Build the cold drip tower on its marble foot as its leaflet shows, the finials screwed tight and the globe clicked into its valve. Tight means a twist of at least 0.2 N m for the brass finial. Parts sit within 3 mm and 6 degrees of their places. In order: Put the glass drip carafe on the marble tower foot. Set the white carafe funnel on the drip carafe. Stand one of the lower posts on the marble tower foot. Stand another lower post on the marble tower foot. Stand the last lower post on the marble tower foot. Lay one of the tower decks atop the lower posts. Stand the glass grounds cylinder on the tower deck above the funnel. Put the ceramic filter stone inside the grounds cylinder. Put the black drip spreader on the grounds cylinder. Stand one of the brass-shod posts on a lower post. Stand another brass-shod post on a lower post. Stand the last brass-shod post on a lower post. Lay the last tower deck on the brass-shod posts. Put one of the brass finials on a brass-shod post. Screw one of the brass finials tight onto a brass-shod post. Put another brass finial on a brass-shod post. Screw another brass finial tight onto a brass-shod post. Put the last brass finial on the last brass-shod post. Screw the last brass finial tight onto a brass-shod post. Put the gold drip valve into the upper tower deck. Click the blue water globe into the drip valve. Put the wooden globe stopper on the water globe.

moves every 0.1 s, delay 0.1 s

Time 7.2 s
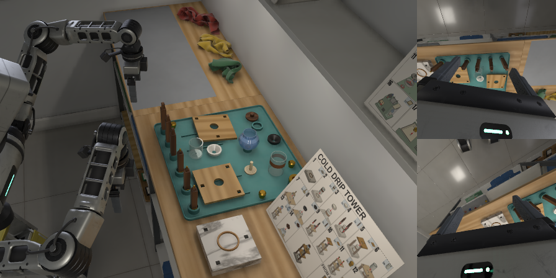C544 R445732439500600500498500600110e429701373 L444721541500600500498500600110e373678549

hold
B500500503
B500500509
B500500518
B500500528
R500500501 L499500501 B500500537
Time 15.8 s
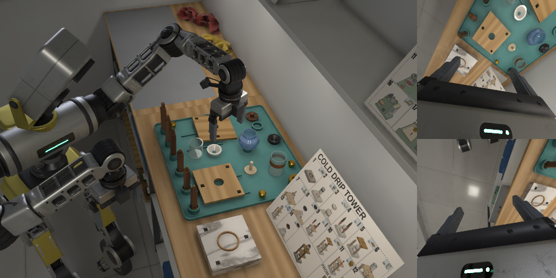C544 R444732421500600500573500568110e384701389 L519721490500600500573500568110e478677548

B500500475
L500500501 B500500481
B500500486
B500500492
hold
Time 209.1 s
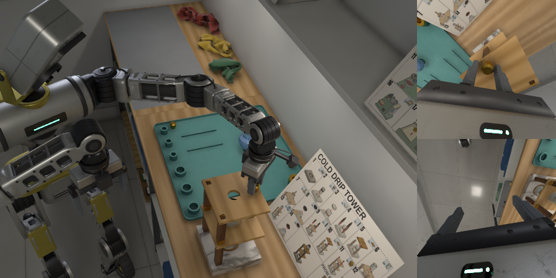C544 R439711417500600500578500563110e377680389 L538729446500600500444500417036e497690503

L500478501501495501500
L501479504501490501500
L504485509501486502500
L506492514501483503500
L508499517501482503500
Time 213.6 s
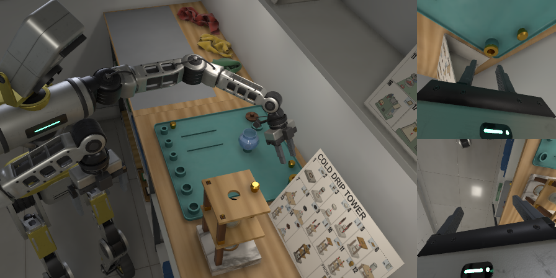C544 R439711417500600500578500563110e377681389 L579770512538586465568500574044e491707555

L510512517498481497500
L510512516498482497500
L509512517499482497500
L509512517499481497500
L509512516499481497500
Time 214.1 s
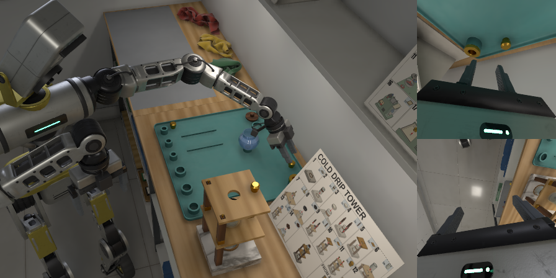C544 R439711417500600500578500563110e377681389 L585777522554582480535500594044e491708556

L509514515499481497500
L507515514499482497500
L504513509499486497500
L503510506500490498500
L501506502500494499500
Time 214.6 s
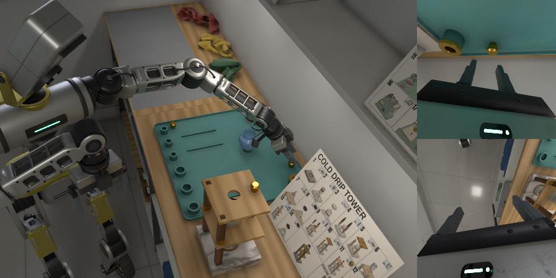C544 R439711417500600500578500563110e377681389 L588784528562579496507500600044e492711552

hold
hold
hold
L501507502
L501515504
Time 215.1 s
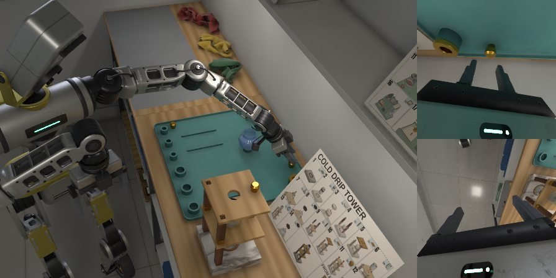C544 R439711417500600500578500563110e377681389 L588785528562578497505500600044e492712552

L500519503501499501500
L500518501
L500514500500500500500
L500510500
L500505500
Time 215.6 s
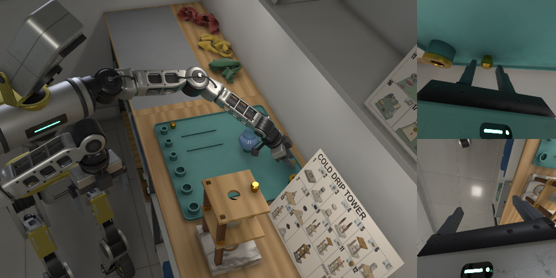C544 R439711417500600500578500563110e377681389 L588793529561579498504500600044e493716548

hold
hold
L500500500500500500476
hold
hold
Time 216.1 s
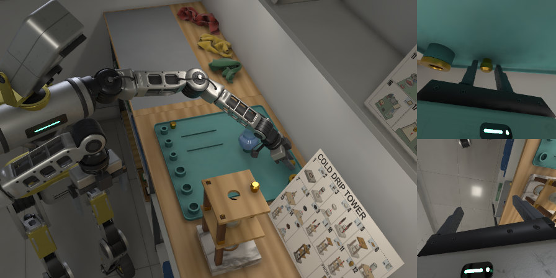C544 R439711417500600500578500563110e377681389 L588794529562579498504500600025e493716548

hold
L500499500
L500490500500500500493
L500480500500500500504
L500472500
L500470500
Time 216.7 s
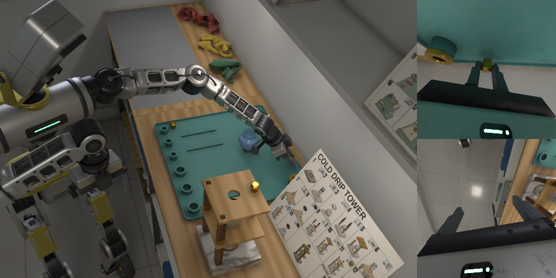C544 R439711417500600500578500563110e377681389 L588785529561579498504500600025e492712551

L500480501
L500493500
hold
L500500500
L500497500
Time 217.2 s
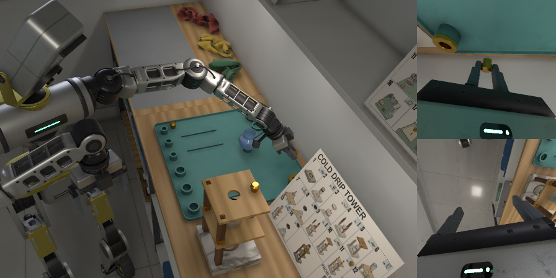C544 R439711417500600500578500563110e377681389 L588782529561579498504500600025e492710553

L500487500
L500474499
L498460496
L496451491
L493450483
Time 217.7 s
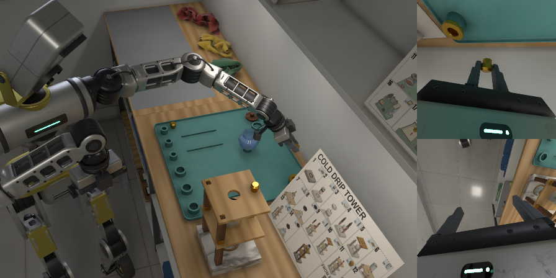C544 R439711417500600500578500563110e377681389 L587766527561579498504500600025e490705558

L490454474
L486461465
L483468458
L481474453e508497489
L481478452e510498484
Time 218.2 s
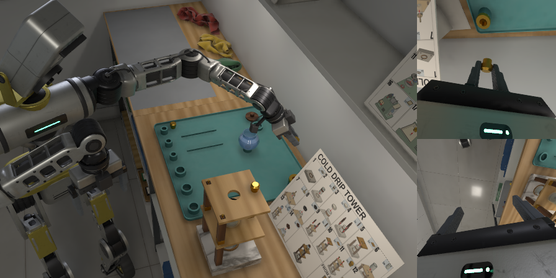C544 R439711417500600500578500563110e377680389 L579746508561579498504500600025e490703556

L480481452e511499481
L479482452e511500479
L478480452e511498476
L477480453e511498473
L475480454e510497472
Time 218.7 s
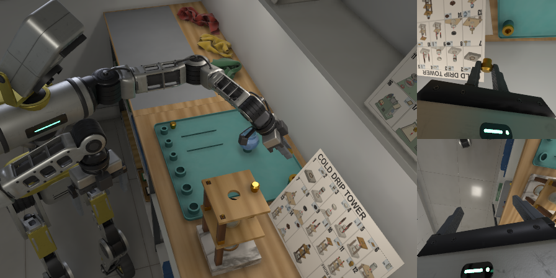C544 R439711417500600500578500563110e377681389 L567735482561579498504500600025e496702544

L473480455e509497470
L472480456e507495469
L471481457e506493468
L469480458
L467480459
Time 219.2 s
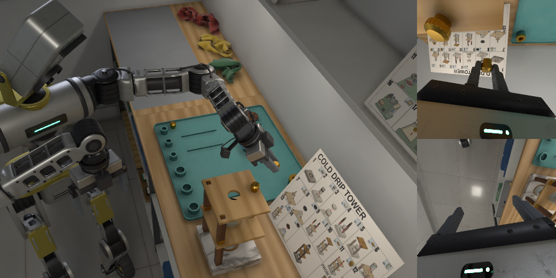C544 R439712417500600500578500563110e377681389 L549723456561579498504500600025e500699527

L466480460
L465480461500499500500
L464481462e497488462
L464481462e494486462
L463485462e491486460
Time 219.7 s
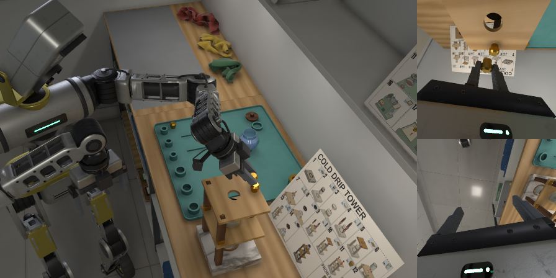C544 R439712417500600500578500563110e377680389 L530713435562579498503500600025e499693507

L463492462e489483464
L467508466e490486473
L474525473e492496478
L485531484
L495527494
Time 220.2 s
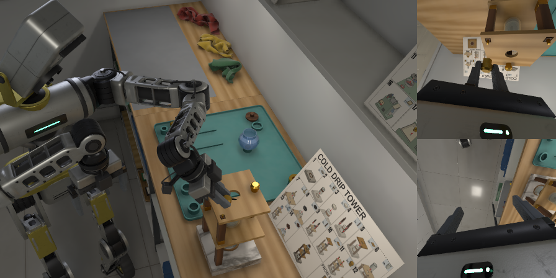C544 R439712417500600500578500563110e377681389 L516721421562579498503500600025e494690492

L499516499
hold
hold
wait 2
L499502500
L499504500
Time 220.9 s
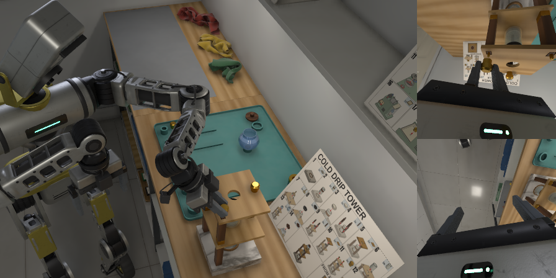C544 R439711417500600500578500563110e377681389 L516724421561579498503500600025e494692493

L499505500
L500505500
L500505500
L500504501
L500504501
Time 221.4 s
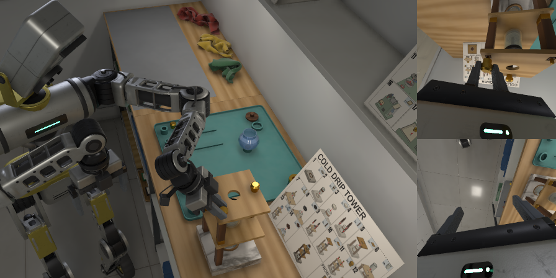C544 R439711417500600500578500563110e377681389 L515727421561579498503500600025e495694493

L500504500
L500504500
L500504500
hold
hold
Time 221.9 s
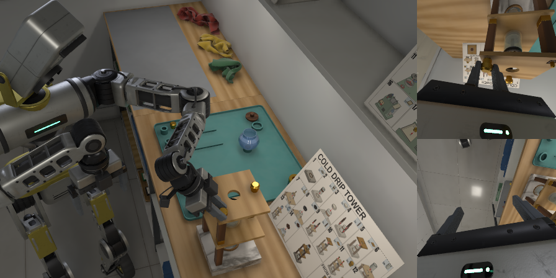C544 R439712417500600500578500563110e377681389 L515728421562578498503500600025e495694493

L500500500500500500500
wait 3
L500500500500500500515
L501501500500500500509
hold
L500501500500500502500
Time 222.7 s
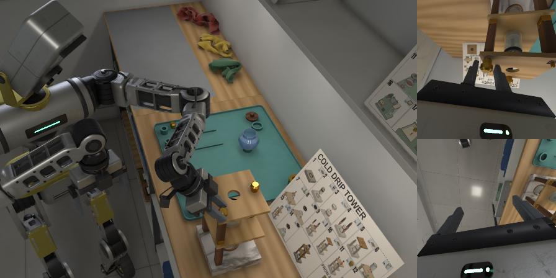C544 R439711417500600500578500563110e377681389 L516728421562578498503500600034e495695493

L499503500500500506500
L500504500500501511500
L500502500500501514500
L500500500500500516500
L499500500500500516500
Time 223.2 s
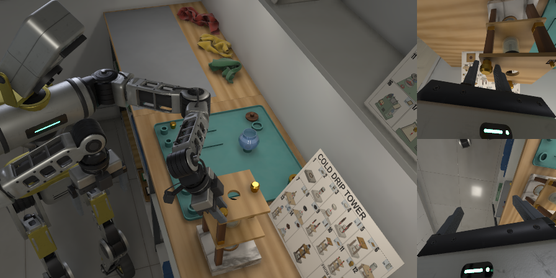C544 R439711417500600500578500563110e377681389 L515729422542591498504500600034e495695493

L499500500501500517500
L499500500501500517500
L499499500500500517500
L499499500500500517500
L499499500500500515500
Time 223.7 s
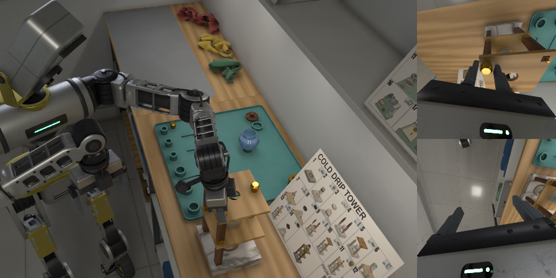C544 R439711417500600500578500563110e377681389 L515729422511599499504501600034e493695490

L499499500501500513500
L500499500500487509500
L500500500500468504500
L500500500500456501500e499499501
L500500500500452499500
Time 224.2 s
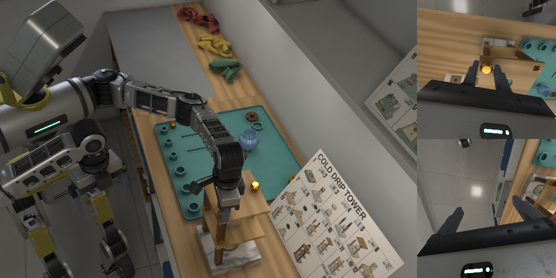C544 R439712417500600500578500563110e377681389 L515729421500600500465500594034e492695487

L501500500500452499500
L500500500500452500500
L500500500500452500500
L500500500500452500500e500500501
L500500500500464500500
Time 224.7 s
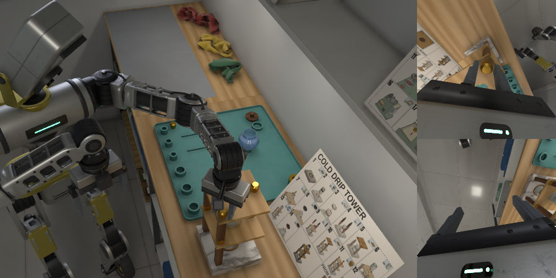C544 R439711417500600500578500563110e377681389 L515729422500600500403500523034e492695486

L500500500500484500500
hold
L500500500500500500500
L500500500500500500466
hold
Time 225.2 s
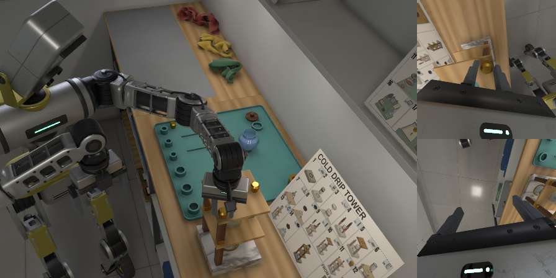C544 R439711417500600500578500563110e377681389 L515729422500600500401500516025e492695486

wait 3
L500502500
L500504500
hold
hold
L501504500500522500500
L500505500500543500500
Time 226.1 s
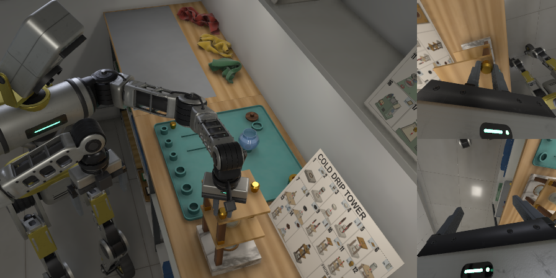C544 R439711417500600500578500563110e377681389 L515729422500600500407500537025e492696486

L500505500500551500500
L501505500500552500500e501500503
L501505500500553500500e502497502
L501505500500553500500
L501505500500552500500
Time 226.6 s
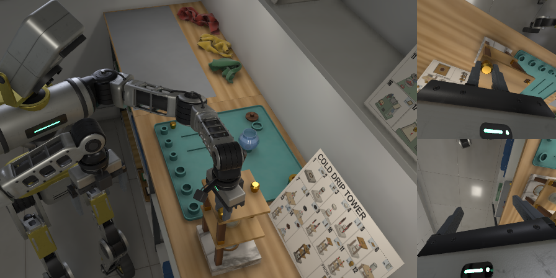C544 R439711417500600500578500563110e377680389 L515729422501600500468501595025e492694487

L500505500501552500500
L500505500501552500500
L501505500500553500500
L501505500500553501500
L500505500501552500500e500498501
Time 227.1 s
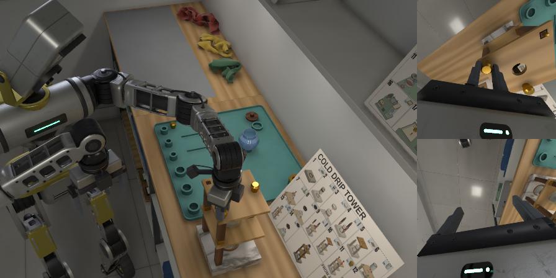C544 R439711417500600500578500563110e377681389 L515729421500600499568500574025e492695487

L500505500501552500500
L501505500500552500500
L501505500500553500500
L500505500501553500500
L500505500501552500500
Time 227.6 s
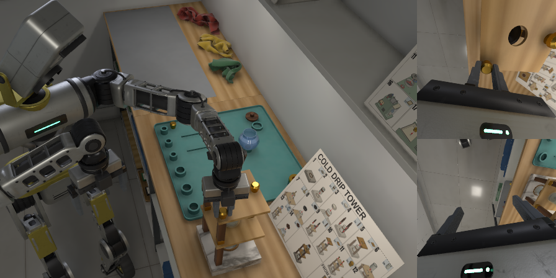C544 R439711417500600500578500563110e377681389 L515729421500600499600500495025e492694487

L501505500501552500500e500499501
L501505501500552500500e502498501
L501505501500552500500e501501503
L501505500501553500500e499501502
L501505500501553500500
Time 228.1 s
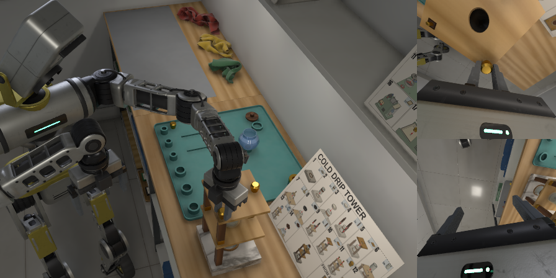C544 R439711417500600500578500563110e377681389 L515729421500600500544500410025e492693487

L501505500500552500500
L501505500500552500500
L501505500500553500500
L501505500500553500500
L501505500500552500500e501499502
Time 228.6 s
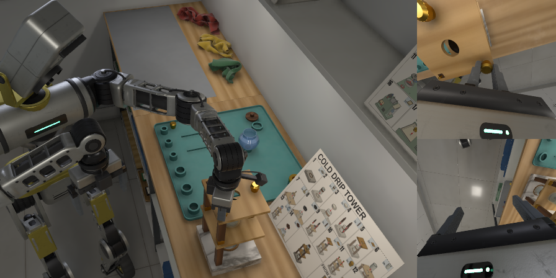C544 R439711417500600500578500563110e377681389 L515729422500600500451500413025e492693487

L501505500500548500500e501498502
L501505500500531500500
hold
hold
hold
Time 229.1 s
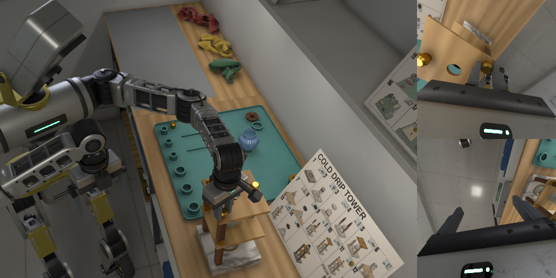C544 R439711417500600500578500563110e377681389 L515729422500600500423500436025e492692487

L501501500
hold
hold
L500501500
L500500500
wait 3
L500500500500500500514
L500500500500500500509
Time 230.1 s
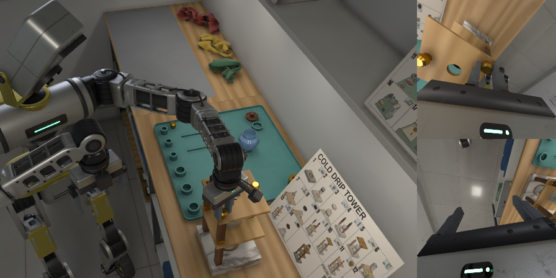C544 R439711417500600500578500563110e377681389 L515729422500600500423500437039e492692487

hold
hold
L500501500500495500500
L500502500500475500500
L500504500500455500500
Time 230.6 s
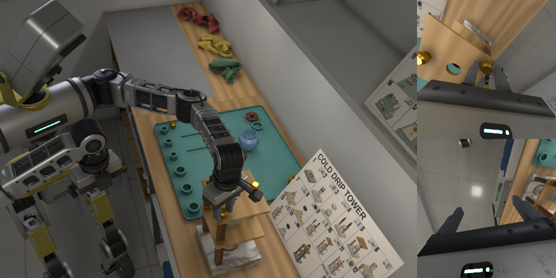C544 R439711417500600500578500563110e377681389 L515730422500600500441500419034e492693487

L500503500500446500500
L500501500500445500500
L500500500500445500500e500499502
L500499500500444500500
L500499500500444500500
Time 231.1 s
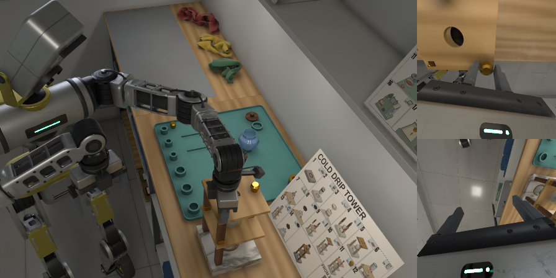C544 R439712417500600500578500563110e377681389 L515730422500600500530500405034e492694488

L500500500501445500500
L500500500501445500500
L500500500500444500500e500499502
L500500500500444500500
L500499500500445500500
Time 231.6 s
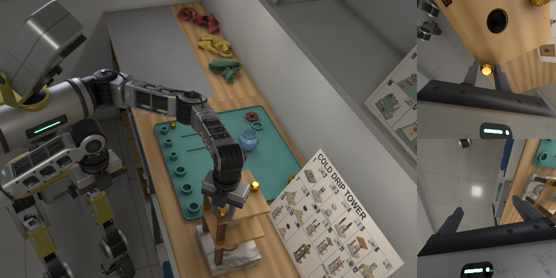C544 R439711417500600500578500563110e377681389 L515730422500600500598500478034e492694487

L499499500500445500500
L500500500500444500500
L501500500500444500500e500499501
L500500500500445500500
L500499500500445500500
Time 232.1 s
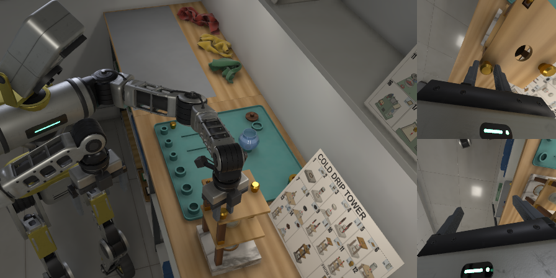C544 R439711417500600500578500563110e377681389 L515729422500600500561500579034e492694487

L500500500500444500500
L500500500500444500500e500500501
L500500500500445500500
L500499500500445500500
L500499500500444500500
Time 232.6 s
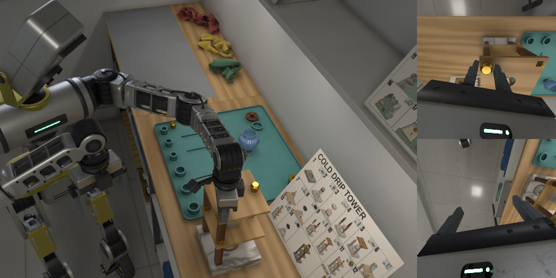C544 R439711417500600500578500563110e377681389 L515729422500600500472500596034e492695487

L500500500500444500500
L500500500500450500500e500499501
L500500500500470500500
L500499500
hold
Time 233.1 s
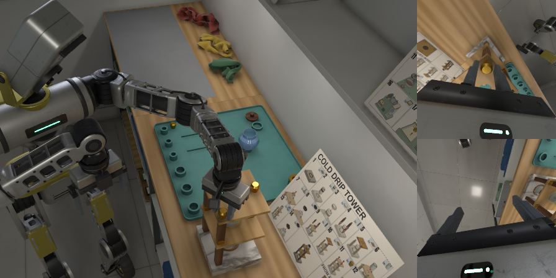C544 R439711417500600500578500563110e377681389 L515729422500600500417500556034e492695487

L500500500500500500466
hold
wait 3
L500501500
L500504500
L500504500500514500500
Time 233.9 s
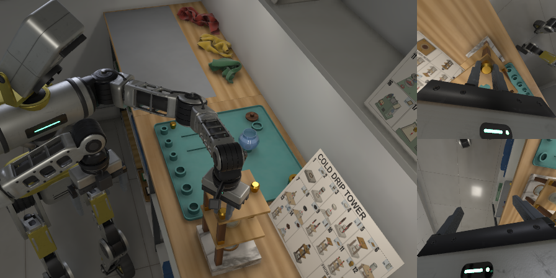C544 R439711417500600500578500563110e377681389 L515729422500600500418500558025e492695487

L500505500500534500500
L500505500500547500500
L501505500500551500500
L501505500500552500500
L501505499500552500500e501498500
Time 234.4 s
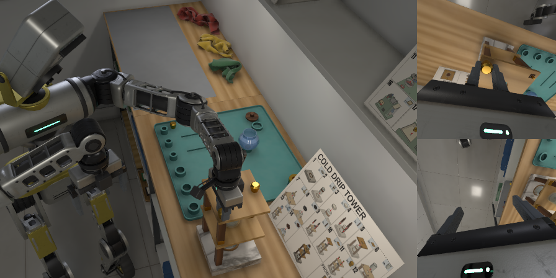C544 R439711417500600500578500563110e377681389 L515729422501600499492501600025e492696487

L500505499500552500500e501497501
L500505500500552500500
L500505500500552500500
L501505500501552500500
L500505500501553500500
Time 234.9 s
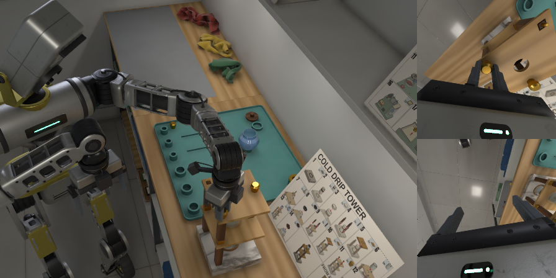C544 R439711417500600500578500563110e377681389 L515729422500600499571500570025e492694487

L500505500501552500500
L501505500501552500500e500498500
L501505500501552500500
L501505500501552500500
L500505500501552500500
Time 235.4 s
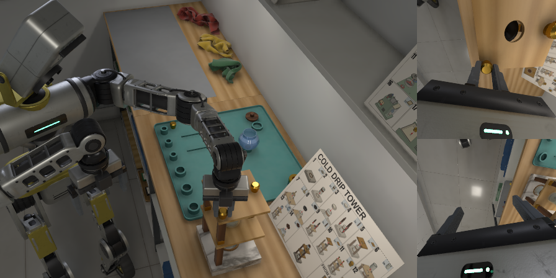C544 R439711417500600500578500563110e377681389 L515729421500600500598500482025e492694487

L500505500500552500500
L501505500500552500500
L501505500501552500500e500499500
L501505500501552500500e500498501
L501505500500552500500e501499501
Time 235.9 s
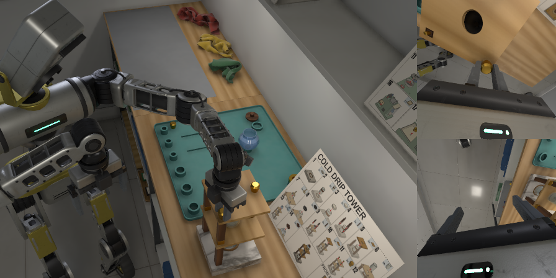C544 R439711417500600500578500563110e377680389 L515729421500600500541500409025e492693487

L501505500500552500500
L501505500500552500500
L500505500500552500500
L500505500500552500500
L501505500500552500500
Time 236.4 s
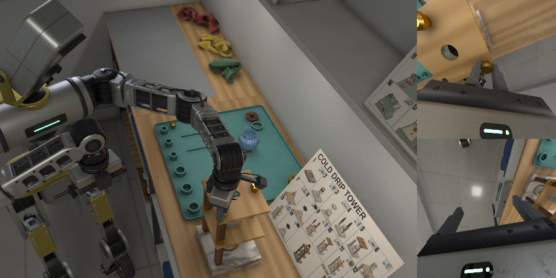C544 R439711417500600500578500563110e377680389 L515729422500600500449500414025e492693487

L501505500500539500500
L501505500500518500500
L501505500500505500500
hold
L501501500
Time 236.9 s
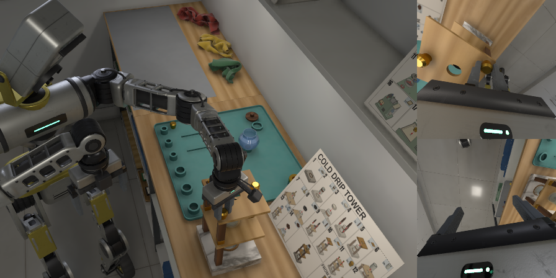C544 R439711417500600500578500563110e377680389 L515729422500600500422500437025e492693487

hold
hold
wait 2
L500501500500500500514
L500501500500500500509
hold
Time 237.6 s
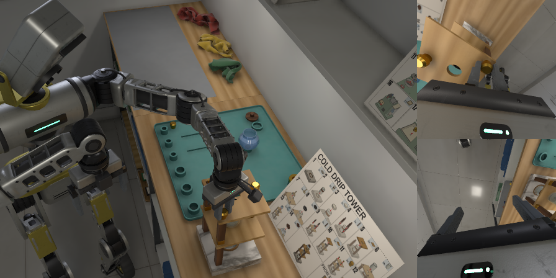C544 R439711417500600500578500563110e377680389 L515729422500600500422500437039e492694487

hold
L500500500500490500500
L500502500500468500500
L500503500500451500500
L500502500500445500500
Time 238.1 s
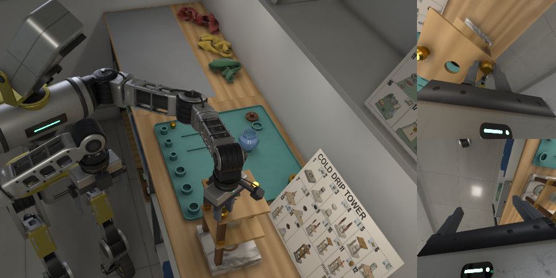C544 R439711417500600500578500563110e377680389 L515730422500600500454500411034e492695487

L500500500500444500500
L500500500500444500500e500498500
L500500500500445500500
L500499500500445500500
L499499499500444500500
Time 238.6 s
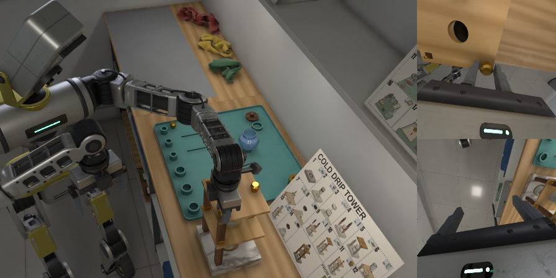C544 R439711417500600500578500563110e377681389 L515730422500600500554500416034e492695487

L500500500500444500500
L500500500500445501500
L500500500500445501500e500499499
L500500500500444500500
L500499500500444500500
